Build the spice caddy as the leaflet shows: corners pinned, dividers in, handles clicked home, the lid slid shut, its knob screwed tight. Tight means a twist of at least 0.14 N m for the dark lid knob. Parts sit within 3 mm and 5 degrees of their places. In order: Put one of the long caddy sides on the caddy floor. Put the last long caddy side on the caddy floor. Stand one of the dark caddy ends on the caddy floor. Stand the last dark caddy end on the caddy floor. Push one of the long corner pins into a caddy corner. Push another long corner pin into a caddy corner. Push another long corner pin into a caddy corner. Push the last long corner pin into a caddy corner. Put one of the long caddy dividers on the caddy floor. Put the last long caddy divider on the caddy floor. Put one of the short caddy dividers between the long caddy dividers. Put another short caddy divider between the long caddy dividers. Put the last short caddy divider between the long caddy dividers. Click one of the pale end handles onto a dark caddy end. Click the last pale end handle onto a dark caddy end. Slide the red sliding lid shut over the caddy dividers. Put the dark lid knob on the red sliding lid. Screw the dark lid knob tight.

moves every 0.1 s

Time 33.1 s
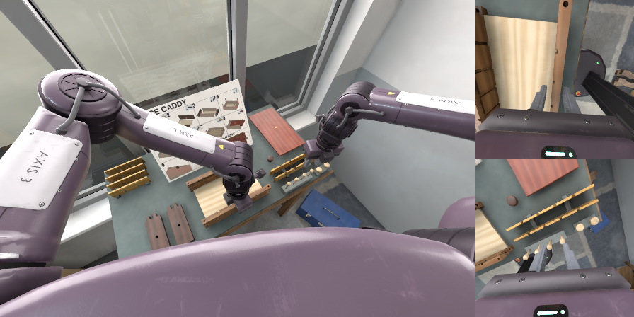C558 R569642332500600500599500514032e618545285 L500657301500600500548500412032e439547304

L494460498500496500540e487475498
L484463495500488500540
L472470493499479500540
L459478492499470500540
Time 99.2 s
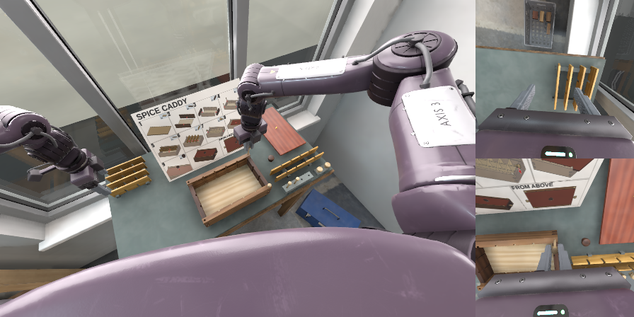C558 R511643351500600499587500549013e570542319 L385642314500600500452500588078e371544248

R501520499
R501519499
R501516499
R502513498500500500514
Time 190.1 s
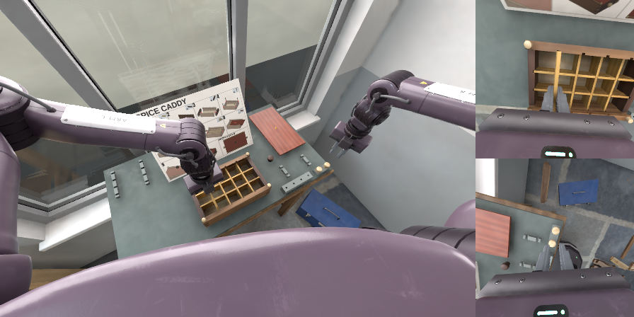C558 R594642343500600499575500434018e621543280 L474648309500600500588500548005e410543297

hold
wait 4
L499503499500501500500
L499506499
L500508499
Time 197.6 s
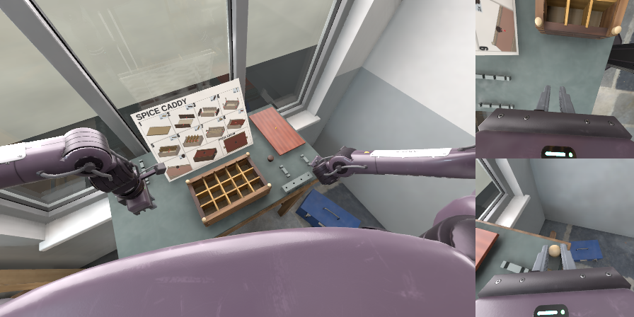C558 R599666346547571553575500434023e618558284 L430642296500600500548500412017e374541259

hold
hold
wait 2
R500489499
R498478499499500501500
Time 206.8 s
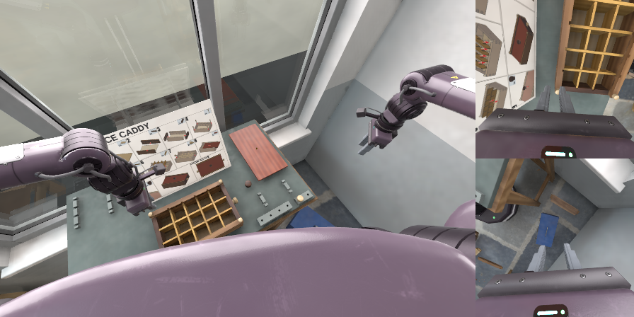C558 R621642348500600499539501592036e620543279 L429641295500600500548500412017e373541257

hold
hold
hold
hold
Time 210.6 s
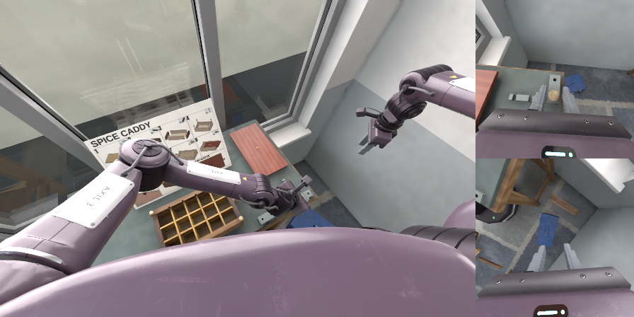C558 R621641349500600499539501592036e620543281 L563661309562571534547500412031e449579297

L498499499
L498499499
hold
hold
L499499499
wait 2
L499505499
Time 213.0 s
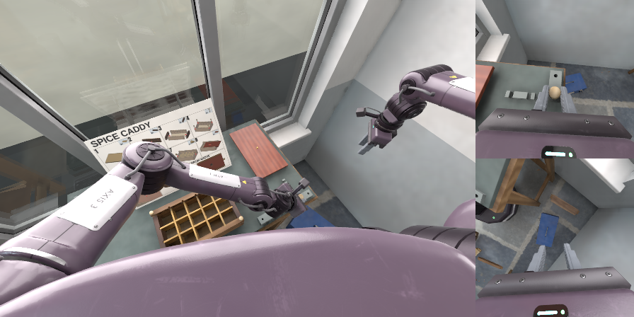C558 R621641349500600499539501592036e620543281 L562664309562571533547500412023e449581296

L495467499500499500500e492484508
L490460497499498501500
L478459494498494503500
L468464492498491504500
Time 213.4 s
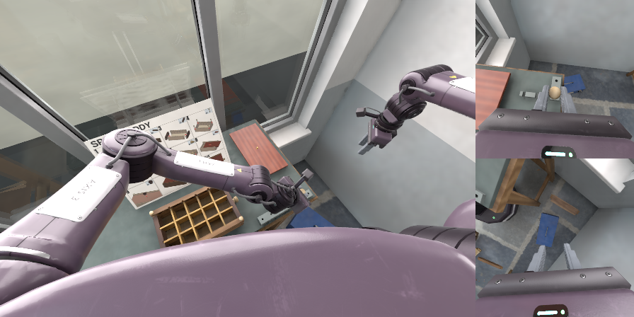C558 R621642349500600499539501592036e620543281 L557648308559573535551499414023e442574299

L464475491498490504500
L463485491497490504500
L463491491496489504500
L460495490496488505500
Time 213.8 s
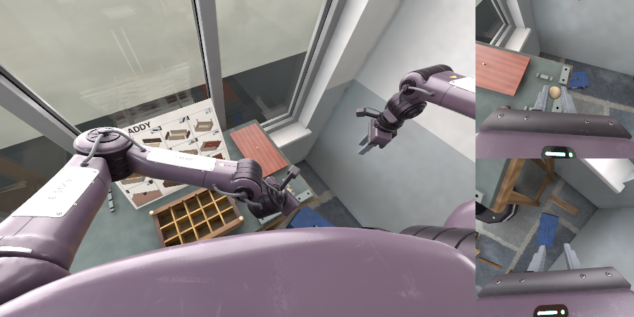C558 R621641349500600499539501592036e620543281 L543640305551576540562499422023e433573299

L450498487494483507500
L441500485491478508500e492516491
L442502485490477507500e499506496
L446503486490476507500e509473512
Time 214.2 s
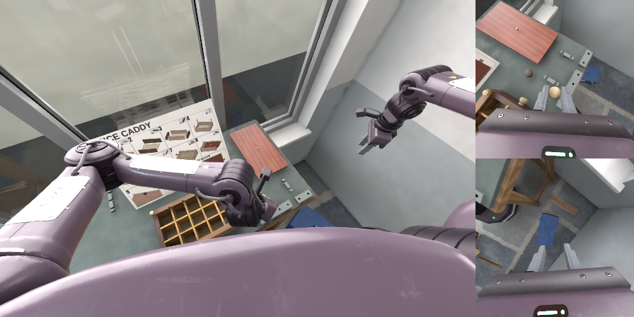C558 R622642350500600499539501592036e620543281 L518639299530586542583498445023e427578296

L444505486489474508500e510447521
L438507485486470507500e498445514
L435509482484468505500e482453505
L434508480483467503500e469459497
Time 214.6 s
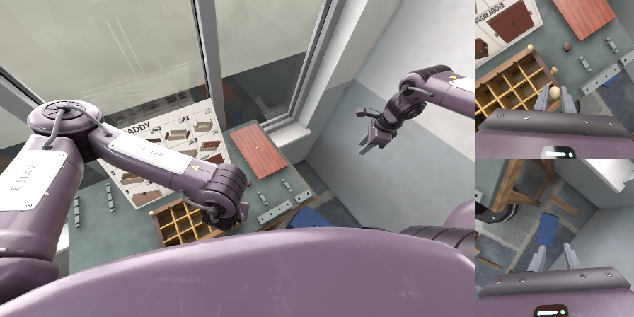C558 R621642349500600499539501592036e619543281 L492642293505595531599499486023e424556301

L435507479483467501500
L437507479483468498500
L439508479483468496500
L443507480484469494500
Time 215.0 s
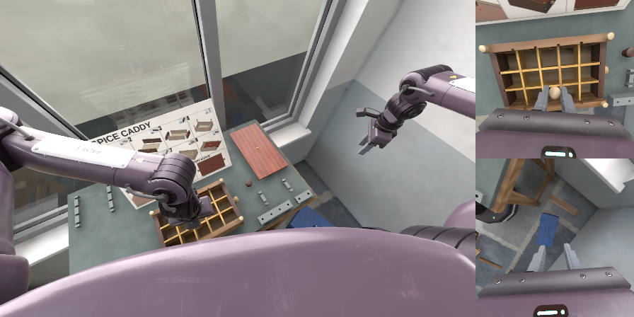C558 R622641349500600499539501592036e620543281 L464645285498600506594499535023e397552289

L448505481486469492500
L453504482487468491500
L458503483488468489500
L465501485490468488500
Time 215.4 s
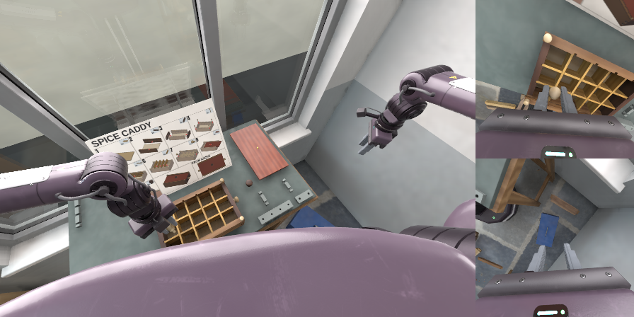C558 R622641349500600499539501592036e621543281 L446647278511599490570499571023e373552255

L473499486491467486500
L480497488492467485500
L484496489494467484500
L487496491497466484500
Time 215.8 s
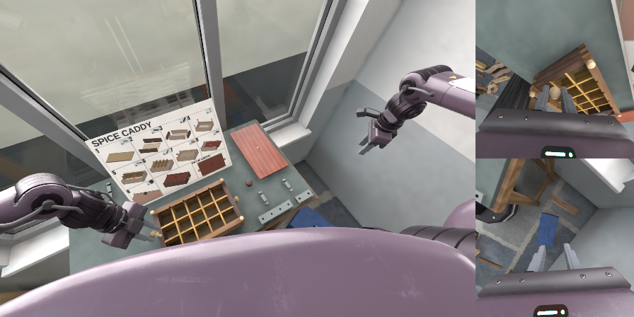C558 R622641350500600499539501592036e621543281 L434646273542590491520500598023e368550223

L487497492499467484500e512495438
L487499492502468484500e518495441
R500499499 L488505495504470485500e518494454
L490518497504475488500e509494481
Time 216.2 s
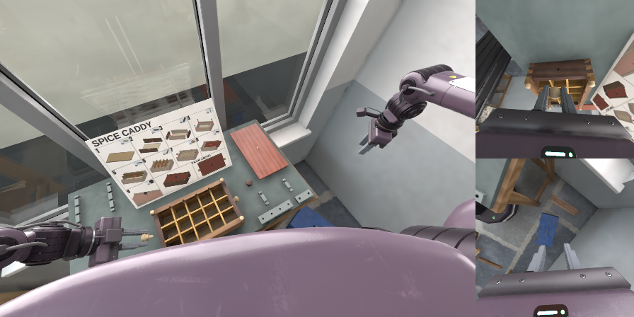C558 R622641350500600500539500592036e620543282 L430646270560579515476500597023e375547198

L491531497503482491500e497497506
L493536498502490496500e489500526
L496534498501496499500e486503535
L499526498e489505531
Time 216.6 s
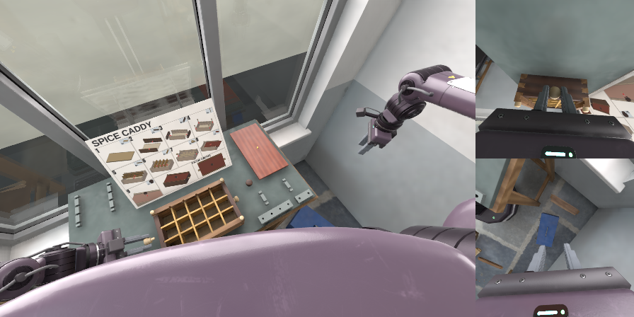C558 R622642350500600499539501592036e620543282 L426661270563571532454500589023e372547207

L501516498e493505521
L501506498
hold
hold
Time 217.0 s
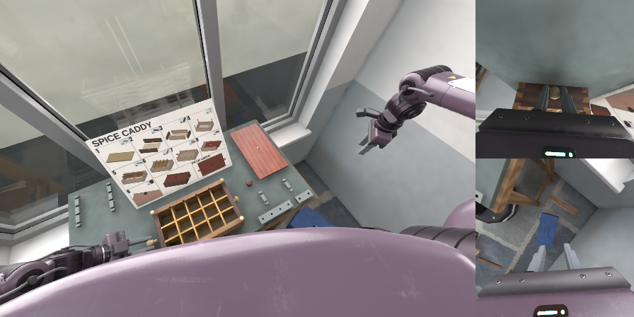C558 R622642350500600499539500592036e620543282 L426665269563571532454500589023e370548212

hold
L500500500
hold
L501500500
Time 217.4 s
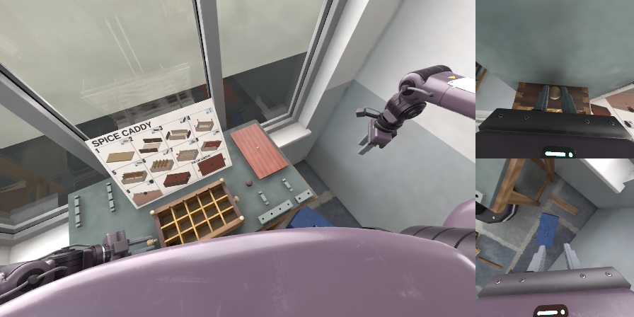C558 R622642350500600499539501592036e620543282 L426665269563571532454500589023e370548212

hold
L501500499
hold
hold
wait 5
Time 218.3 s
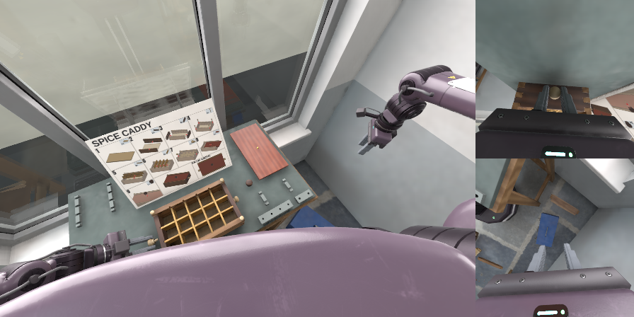C558 R622642350500600499539501592036e620543282 L427665270563571532454500589023e370548212

L499499498
hold
hold
L500500499
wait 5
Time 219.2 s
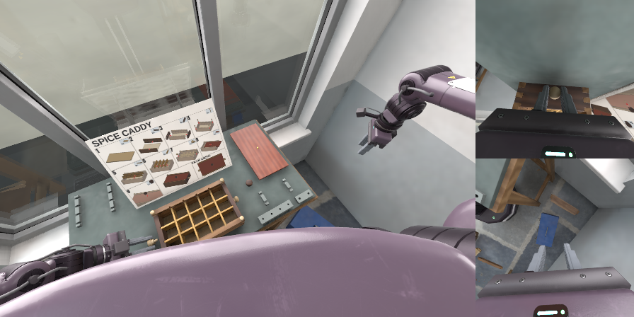C558 R622642350500600499539501592036e620543282 L427665269563571532454500589023e370548212

L503499500
L507499502500499499500
L508499502
L506499502500500500500
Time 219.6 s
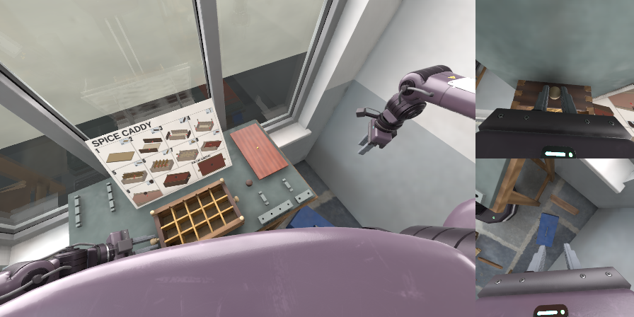C558 R622642350500600499539501592036e620543282 L429665270563571533453501588023e370549213

L506500503
L506500503
L506499502
L505499502
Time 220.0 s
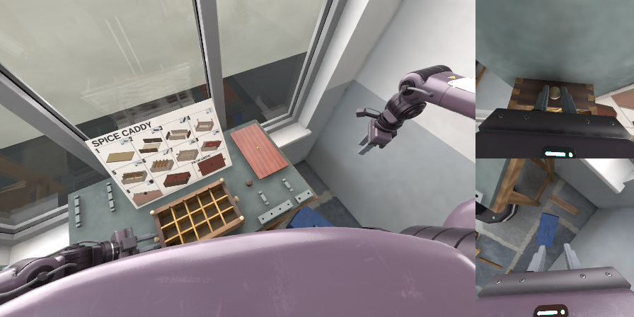C558 R622642350500600499539501592036e620543282 L432665272563571533453501588023e369549215

L503500500
L502500500
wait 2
L500499499
hold
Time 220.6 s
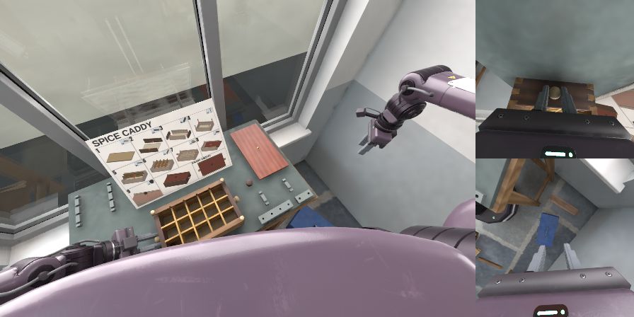C558 R622642350500600499539501592036e621543282 L432665272563571533453501588023e370550215

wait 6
L500500499500500500514
hold
hold
hold
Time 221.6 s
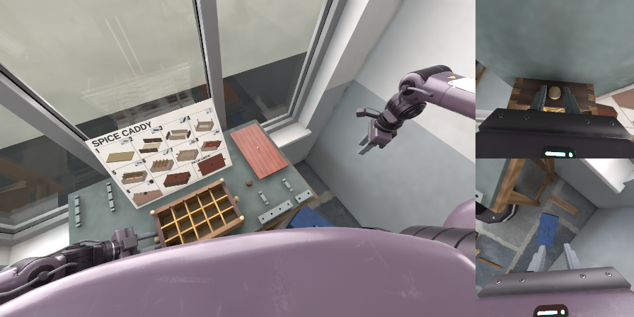C558 R622642350500600499539501592036e620543282 L432665272563571533453501588037e369550215

hold
hold
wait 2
R491500500500498500494 L497495497
R479501502500495500500 L494492496
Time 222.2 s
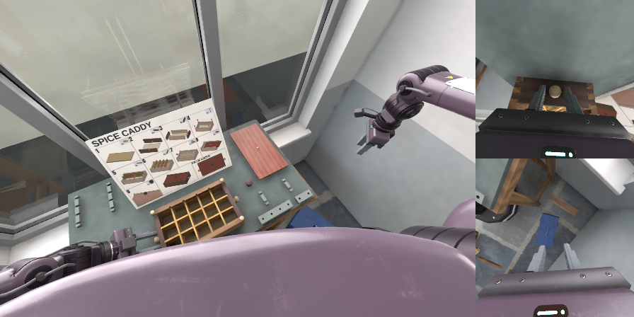C558 R619642350500600499537501593036e620543282 L431664271562571533453501588037e370549214

R465503505500491500500 L494492496
R454505508501488500504 L494492497
R447505509501486500500e494500511 L496487498e502491492
R443505509500485500500e482497525 L498480499e504487491
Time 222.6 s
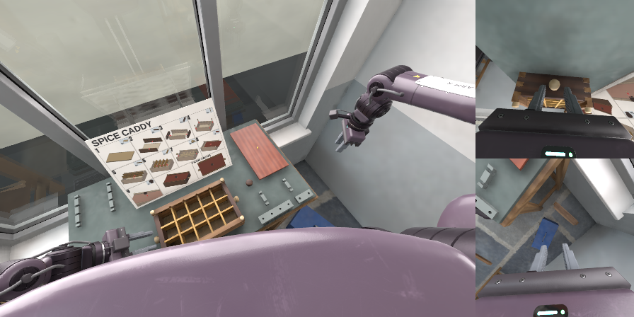C558 R602644354500600500522500598030e617543288 L429659271563571533453500588037e371545209

R442506510499485500500 L496474500498500502500e507486482
R441506510500485500500 L489471507497500506540
R442507509501485500500 L477478513493501514540
R442506509501485501500 L464485520489501521540
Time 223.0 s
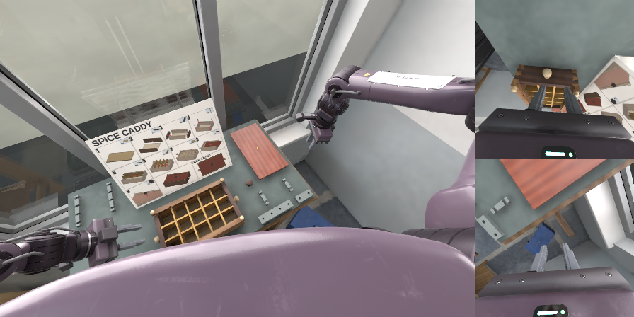C558 R572647359501600500495500600030e606543301 L422648275551582526454500589037e374540202

R442506509500485501500 L454488525486500526540
R442506511500485500500 L449489528485500528540
R442506510500485500500 L451489527486500526540
R442506510500485500500e454503524 L458489523488500523540
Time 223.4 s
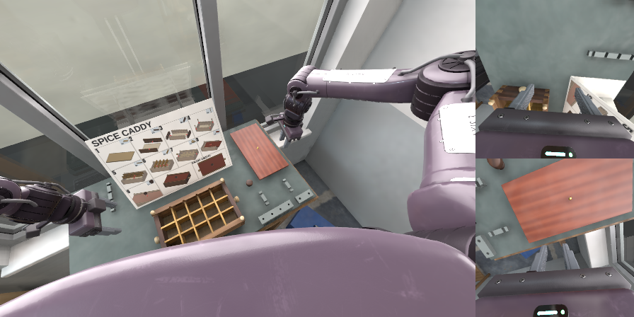C558 R546651364500600500472501596030e590545312 L400643286514599507453501588089e370545214

R444506508501486500500 L472491516491500517528
R447506507501487501500 L484495509495500511500
R459511505500489501500 L493498503498500506500
R473516504500492500500
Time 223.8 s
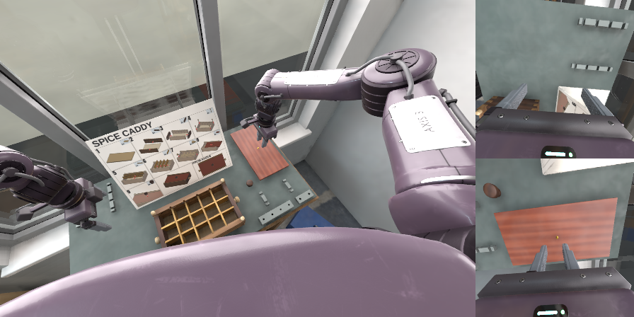C558 R525655367500600500455501589030e571548319 L394642290501600500453500588110e369549224

R487518502
R497515500501499501500
R502508499
R502502499
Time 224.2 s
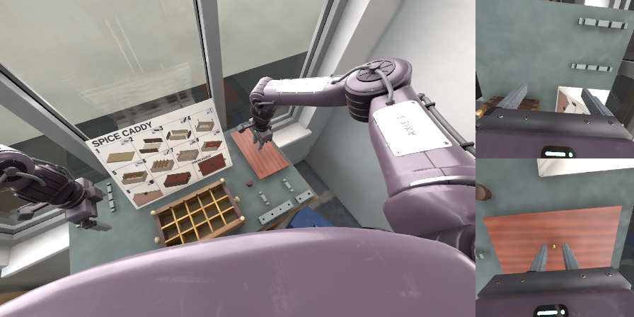C558 R523661368500600500453500588030e566552320 L394642290500600500453500588110e369549224

hold
L501499499
hold
hold
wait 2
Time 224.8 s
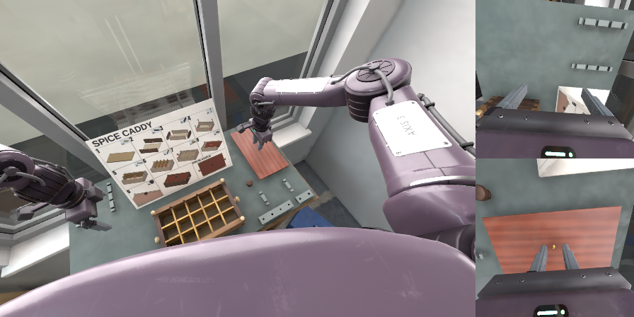C558 R523661368500600500453500588030e566552320 L394642290500600500453500588110e369549225

L501499499
hold
R502499499
hold
R502499499
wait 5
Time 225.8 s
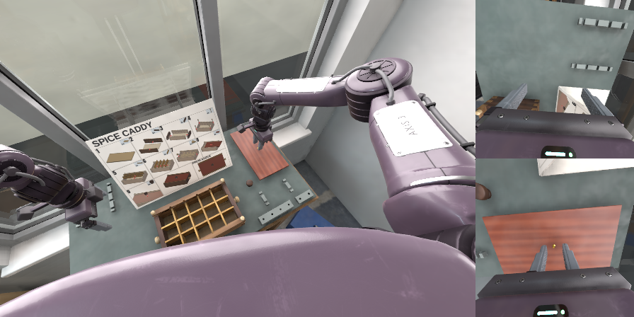C558 R523661368500600500453500588030e566552320 L394642290500600500453500588110e369549225

R503506498
R504511498500501500500
R504512498
R502509499500500500500
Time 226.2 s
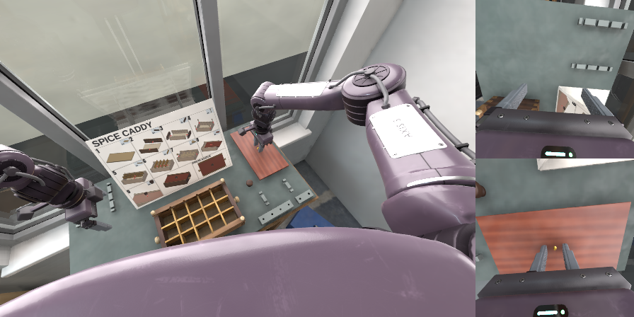C558 R524665368500600500454500589030e566554320 L394642290500600500453500588110e369549225

R501505498
hold
R501500499500500500470
hold
hold
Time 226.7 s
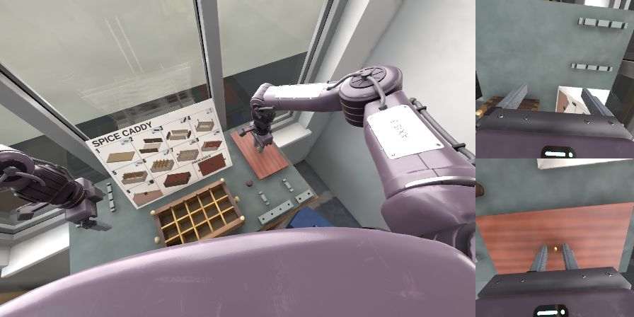C558 R524666368500600500453500588024e565555320 L394642290500600500453500588110e369549225

hold
hold
hold
hold
hold
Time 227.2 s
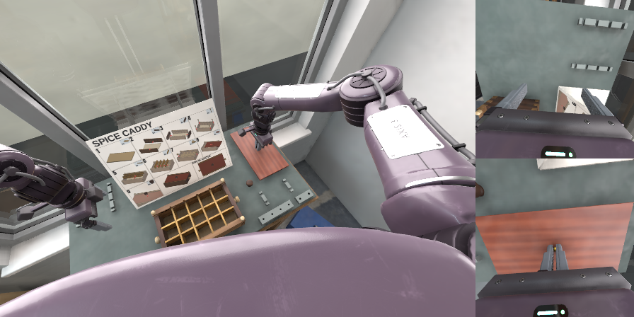C558 R524666368500600500453500588005e565555320 L394642290500600500453500588110e369549225

R502490499
R502478498500501500500
R501464496500504500500
R502457490500508500500
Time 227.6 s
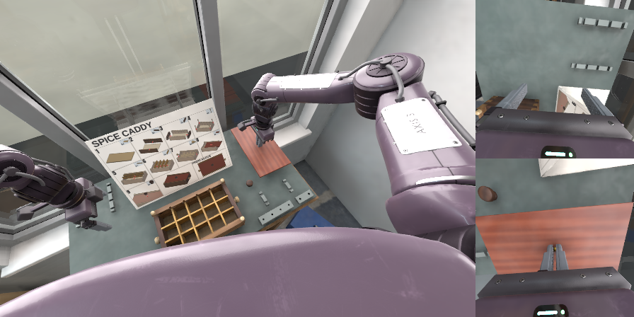C558 R524655366500600500457500590005e568550319 L394642290500600500453500588110e369549224

R503461481500517500500
R504471473500526500500
R505484467500532500500
R506494462500536500500
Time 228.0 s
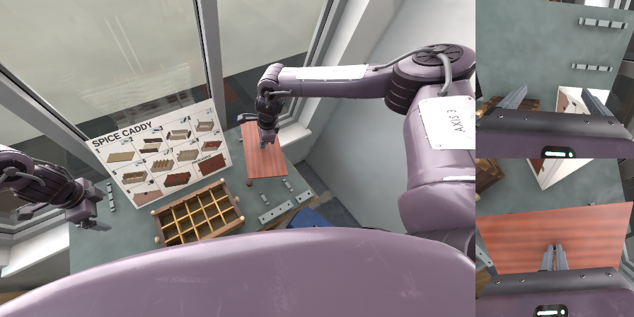C558 R526645354501600500498500600005e580544316 L394642290500600500453500588110e369549225

R506499460499538501500
R505499460499539501500
R505499461500539500500e517506492
R505499461500538500500e514504493
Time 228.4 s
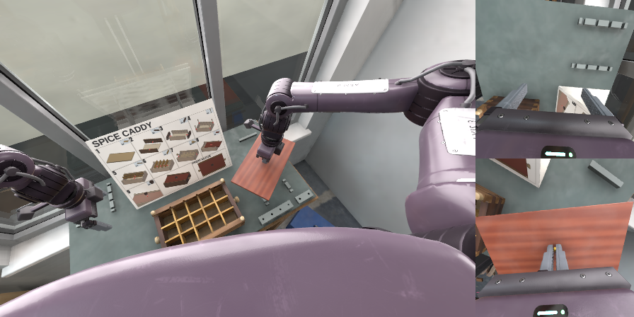C558 R528645337500600500555500583005e590548312 L394642290500600500453500588110e369549225

R505499462500537500500
R505502465499534500500
R504512474499525500500
R503520483500516500500
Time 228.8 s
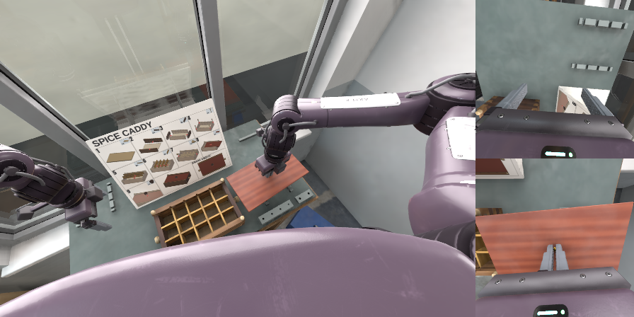C558 R529647325500600500584500554005e596551309 L394641290500600500453500588110e369549225

R502521491500509500500
R501517497
R501509499
hold
